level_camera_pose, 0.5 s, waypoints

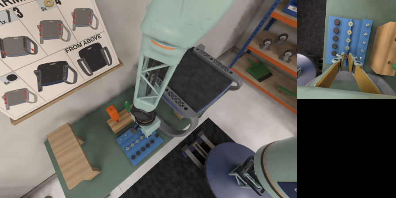R -20 788 233, -1 100 0, -62 -1 78, 17. Base. Camera 841, -1 87 50, 100 1 0
R495697308499600500438499578017 B500500500

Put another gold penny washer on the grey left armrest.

R507656327500600500438500578012
